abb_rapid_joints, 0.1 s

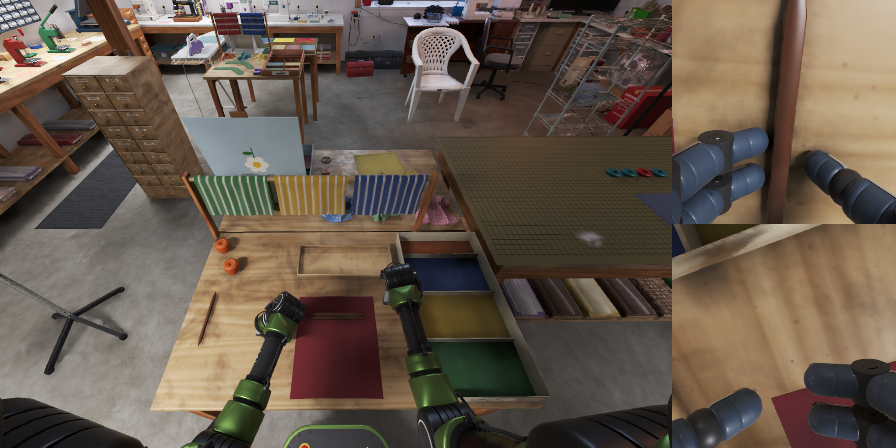R joints -7 4 91 -15 -58 -156, 556 -189 76, 0 1 -100, -97 23 0, 22, tips 0 -20 130, 12 19 131, -12 19 131. L joints -15 -3 89 -39 -95 -77, 429 202 17, 0 1 -100, 2 100 1, 21, tips 0 20 146, 12 -18 146, -12 -18 147. Torso joints 736. Base. Head 0 48. Camera 111 0 941, 67 0 -74, 0 -100 0
T_ROB_R: MoveAbsJ [-6.6,4.0,91.1,-14.7,-57.6,-156.4], vmax, fine, tool0;
T_ROB_R: g_MoveTo 21.6;
T_ROB_R: Set_thumb [0.0,-19.9,130.0];
T_ROB_R: Set_index [11.5,18.6,131.1];
T_ROB_R: Set_middle [-11.5,19.1,131.1];
T_ROB_L: MoveAbsJ [-14.6,-2.9,88.9,-39.2,-95.4,-76.8], vmax, fine, tool0;
T_ROB_L: g_MoveTo 20.6;
T_ROB_L: Set_thumb [0.0,19.9,145.5];
T_ROB_L: Set_index [11.5,-17.5,146.5];
T_ROB_L: Set_middle [-11.5,-17.9,146.6];
Set_torso [736.4];
Set_base [0.0,0.0,0.0];
Set_head [-0.1,47.9];

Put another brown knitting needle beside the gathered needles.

T_ROB_R: g_MoveTo 21.8;
T_ROB_R: Set_index [11.5,17.9,131.1];
T_ROB_R: Set_middle [-11.5,19.6,131.0];
T_ROB_L: MoveAbsJ [-14.5,-2.9,88.6,-39.1,-95.2,-76.8], vmax, fine, tool0;
T_ROB_L: g_MoveTo 12.0;
T_ROB_L: Set_thumb [0.0,15.0,145.5];
T_ROB_L: Set_index [11.5,-12.6,146.4];
T_ROB_L: Set_middle [-11.5,-13.0,146.5];
Set_base [0.1,0.0,0.0];
Set_head [-0.3,48.0];
